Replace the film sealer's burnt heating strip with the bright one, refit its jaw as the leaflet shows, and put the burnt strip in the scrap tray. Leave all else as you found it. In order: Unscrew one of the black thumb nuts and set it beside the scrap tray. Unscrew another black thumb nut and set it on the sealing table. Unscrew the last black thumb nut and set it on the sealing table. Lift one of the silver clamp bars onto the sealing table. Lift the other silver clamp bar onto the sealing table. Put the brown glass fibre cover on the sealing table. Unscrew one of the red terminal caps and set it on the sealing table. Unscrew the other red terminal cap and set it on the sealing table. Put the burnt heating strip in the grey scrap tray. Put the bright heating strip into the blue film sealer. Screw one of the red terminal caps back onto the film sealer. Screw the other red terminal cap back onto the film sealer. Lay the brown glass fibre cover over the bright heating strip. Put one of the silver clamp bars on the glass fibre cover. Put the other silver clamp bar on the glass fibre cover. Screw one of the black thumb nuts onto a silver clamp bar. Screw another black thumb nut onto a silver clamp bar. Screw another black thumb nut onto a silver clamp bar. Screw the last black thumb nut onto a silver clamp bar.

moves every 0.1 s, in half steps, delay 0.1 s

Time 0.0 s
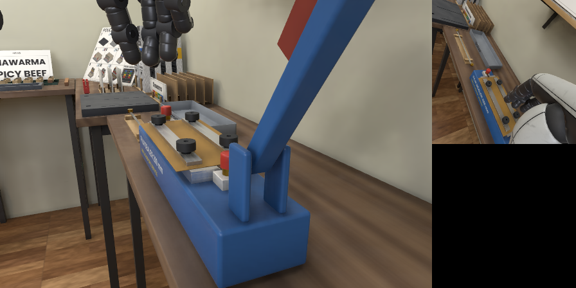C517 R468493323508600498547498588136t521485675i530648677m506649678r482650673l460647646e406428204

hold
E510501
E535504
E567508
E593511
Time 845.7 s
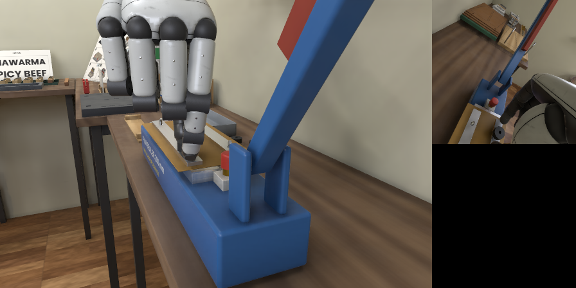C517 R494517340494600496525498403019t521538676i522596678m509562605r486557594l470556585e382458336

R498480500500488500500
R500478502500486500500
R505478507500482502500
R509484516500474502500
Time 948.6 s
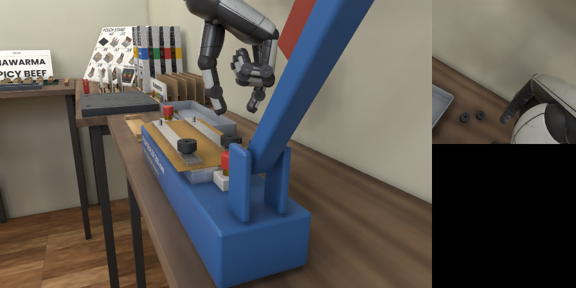C517 R509518392504600493595499530020t521538677i522595678m509562605r486557594l470556585e385459338

R509528520502492500500
R509530518502492498500
R513528519502492498500
R517524519502494500500
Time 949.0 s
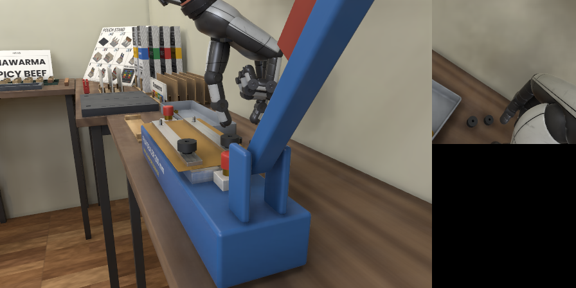C517 R511525397504600493593499536020t521538677i522595678m509562605r486557594l470556585e389460340

R523520518
R525516519500500498500
R522514514
R516512511
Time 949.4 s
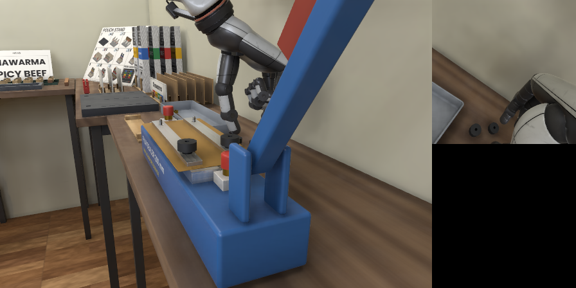C517 R516530401504600493592499538020t521538677i522595678m509562605r486557594l470556585e395461343

R509510506
R504510501
R500506498
hold
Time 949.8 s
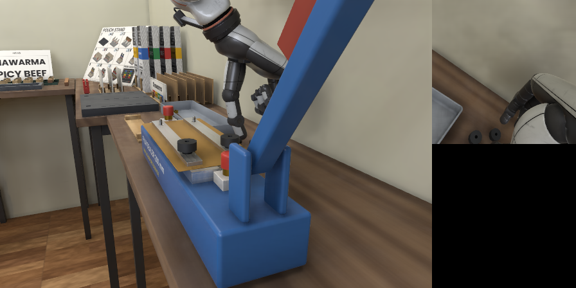C517 R518533403504600493592499538020t521538677i522595678m509562605r486557594l470556585e398462344

hold
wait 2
R498500500
R496504499
R498506500
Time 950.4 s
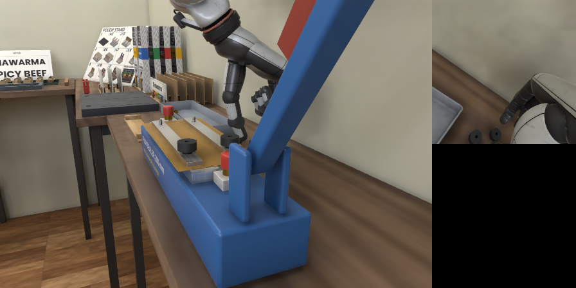C517 R518534403505600494592498538020t521538677i522595678m509562605r486557594l470556585e397462344

R500506500
R500506500
R498506498
R498504498
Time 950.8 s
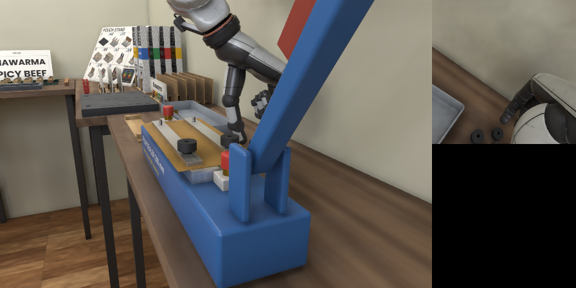C517 R518535403504600494592498538020t521538677i522595678m509562605r486557594l470556585e398462344

R500502498
hold
R498502498
hold
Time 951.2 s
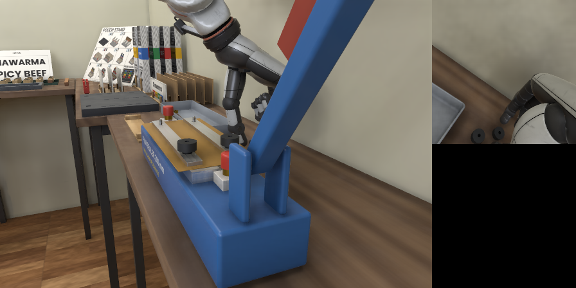C517 R518536403505600494592498538020t521538677i522595678m509562605r486557594l470556585e398463344

R498502498
R498502500
R498502500
R498498498
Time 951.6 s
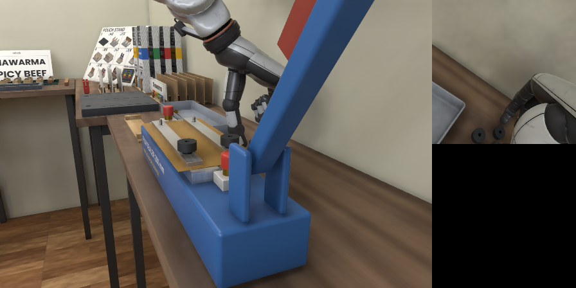C517 R518537403505600494592498538020t521538677i522595678m509562605r486557594l470556585e398463344

R498498498
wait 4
R498498500t500502500
Rt500505500i500496500
hold
Rt500504500i500496500
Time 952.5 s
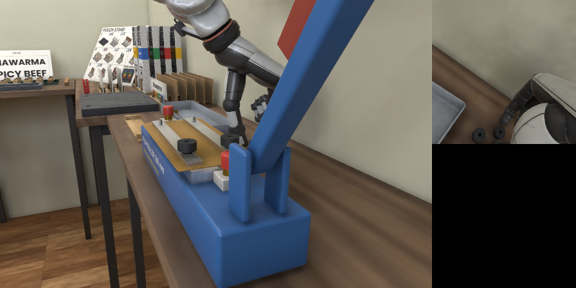C517 R518537403505600494592498538017t521540677i522595678m509562605r486557594l470556585e398462344

Rt500504500i500495500
Rt500504500
Rt500504500i500495500
Rt500504500i501495500
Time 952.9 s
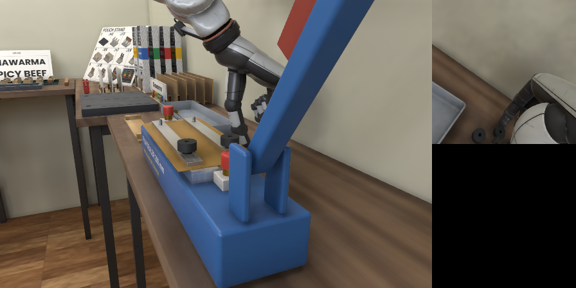C517 R518537403505600494592498538008t521546677i522589678m509562605r486557594l470556585e398462344

Rt500499500i500497500
Rt500503499i500496499m500500499l500500499
Rt501507498i501493498m500500496r500501496l500500497
Rt501511497i502491497m500499495r500500496l501500496
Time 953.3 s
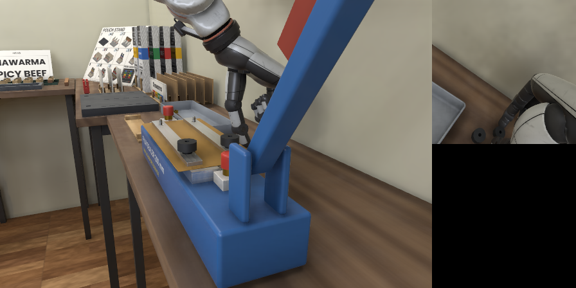C517 R518537403505600494592498538007t522546677i522587678m509562605r486557593l470556584e398462344

Rm500500495r500500496l501501496
Rt500510497i501490497m500500495r500500496l501501496
Rm500500496r500500496l501501497
Rm500500496r500501496l500501497
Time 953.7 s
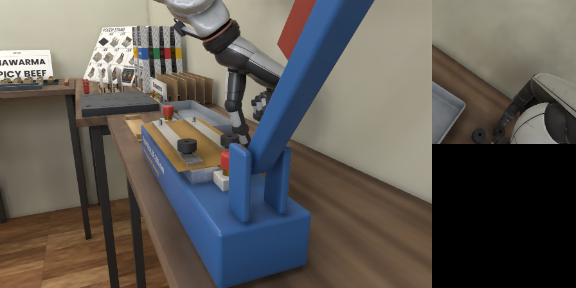C517 R518537403505600494592498538005t522548676i522586678m509562598r486557587l470557579e398462344

R498496498m500500496r500501496l500501497
R498492498m500500496r499501496l500501497
R498486500m500500496r499501496l500501497
R498482500m500500496
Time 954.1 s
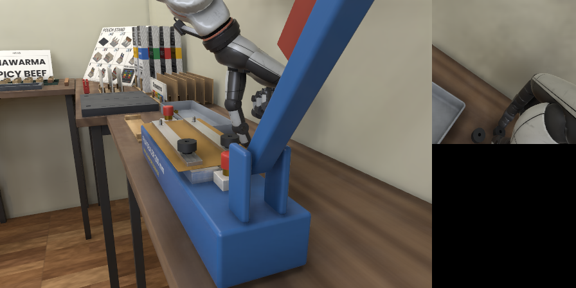C517 R518536403505600494592498538005t522548676i522586678m510563593r486558582l470558575e398462344

R494478497m500501497r500502498l500501498
R489476494500498500500
R485478491500496500500
R482482488500496500500r499502499
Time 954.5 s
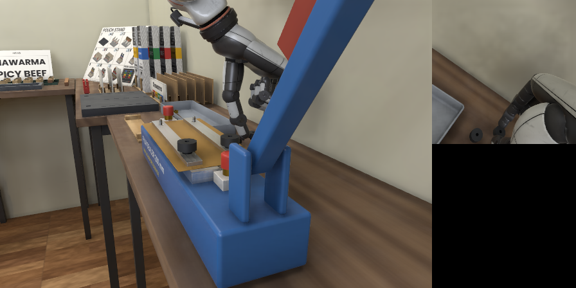C517 R517532403505600494592498539005t522548676i522586678m510564590r486560580l469559572e396462343

R480484486500496500500
R478484486500496500500
R480484486500496502500
R482482487500494502500
